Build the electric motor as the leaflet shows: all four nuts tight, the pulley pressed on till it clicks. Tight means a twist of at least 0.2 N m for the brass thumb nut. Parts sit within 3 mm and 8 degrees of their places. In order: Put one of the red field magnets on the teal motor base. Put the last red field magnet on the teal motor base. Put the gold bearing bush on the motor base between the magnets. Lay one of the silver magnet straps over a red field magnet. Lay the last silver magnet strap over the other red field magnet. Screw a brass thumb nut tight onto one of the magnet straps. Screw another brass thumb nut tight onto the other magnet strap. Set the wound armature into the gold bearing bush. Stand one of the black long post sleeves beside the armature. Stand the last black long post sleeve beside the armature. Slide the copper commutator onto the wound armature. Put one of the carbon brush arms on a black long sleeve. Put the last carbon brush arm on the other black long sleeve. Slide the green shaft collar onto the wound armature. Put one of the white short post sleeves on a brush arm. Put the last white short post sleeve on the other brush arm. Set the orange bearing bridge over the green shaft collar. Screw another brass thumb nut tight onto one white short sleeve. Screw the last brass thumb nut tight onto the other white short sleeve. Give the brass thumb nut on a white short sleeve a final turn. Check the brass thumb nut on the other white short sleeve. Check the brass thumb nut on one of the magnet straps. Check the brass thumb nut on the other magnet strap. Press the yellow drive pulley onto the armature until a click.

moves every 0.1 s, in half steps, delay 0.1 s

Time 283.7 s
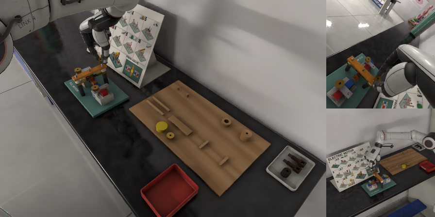C547 R440617428497600502418497557008t522545677i523585678m509564589r485561579l469560572e428539320

R499506497
R499506497
R501506498
R502504497
R500504496
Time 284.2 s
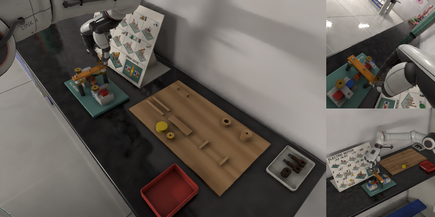C547 R439619428497600502418496557008t522545677i523585678m509564589r485561579l469560572e428539320

R499500497t502520494
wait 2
Rt501512497i501489497
Rt500502500i500498500
Rt500499500i500501500
R499500494t500499500i500501500
R491504480499500497500t501498499i500502499
R486506465t501498500i500502500
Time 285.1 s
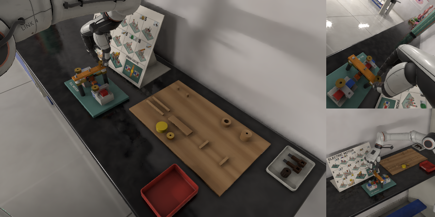C547 R439620428497600502418497557011t522543677i522587678m510564589r485561579l469560572e428539320

R503502469499500497500t501496500i500503500
R526498486t499498500m500498504r500500504l501497503
R536498514500500500500m500497506r500499505l500498504
R536498537m500497506r500499505
R523498550i499494498m500500506l501500502
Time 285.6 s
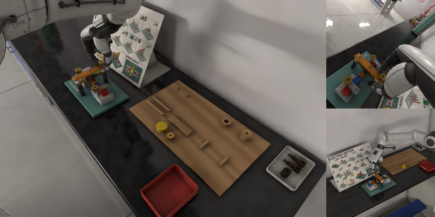C547 R441621424498600501418498557018t522540677i522597680m510562593r485560583l469557575e428537318

R500500545i499491497m500500503r500499503l501500502
R471496524m500501503l501499503
R453494503t500501500i500499500m499500503r500500503l501498504
R453494477i500501501m499502505r500500503l501498504
R464498456m499501505r500500503l501499504
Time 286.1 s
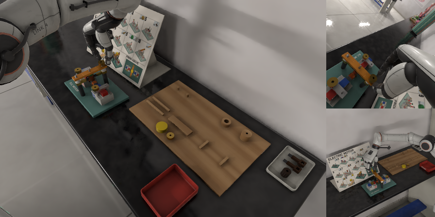C547 R439621433499600501418499557016t520538677i522590677m509561599r486559587l469556579e428543324

R479498447t507507499m500500503r500500503
R499498450t509511499m500500502r500499502
R528498471t504507499r500499502
R546500494t500501500m500500502l500500501
R549500519t498498500r500499502
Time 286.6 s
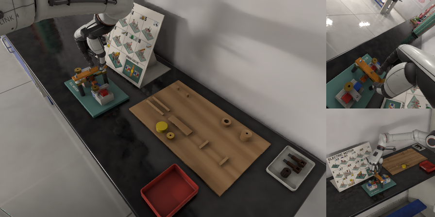C547 R437621423499600502418498557012t523543676i522592678m509562604r486558592l470555583e425533315

R537498538m500500501
R523500550
R500500545i500491498
R471496524i500496499
R453494503i500499500
